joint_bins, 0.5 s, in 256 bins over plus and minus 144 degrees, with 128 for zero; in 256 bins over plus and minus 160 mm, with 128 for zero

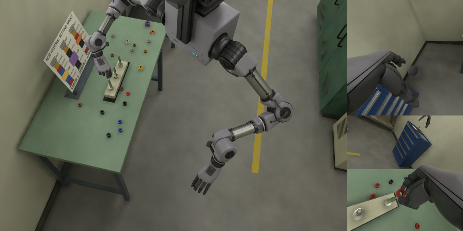R joints -29 64 104 97 -55 -80, 281 -435 199, 0 0 -100, 27 96 0, 16, tips 15 28 124, 22 63 126, 5 55 125, -12 43 56, -28 40 51. L joints -24 56 122 30 -53 33, 408 432 305, 0 0 -100, -100 0 0, 96, tips 15 12 123, 26 -105 124, 5 -106 125, -16 -106 122, -40 -102 103. Torso joints 738. Base. Camera 854 604 1677, -38 -32 -87, -69 73 3

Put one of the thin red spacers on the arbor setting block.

135 122 124 124 117 123 2 128 128 128 128 128 128 128 128 128 128 128 128 128 128 128 128 128 128 128 128 128 255 128 128 128 128 128 128 128 128 128 128 128 128 128 128 128 128 128 128 128
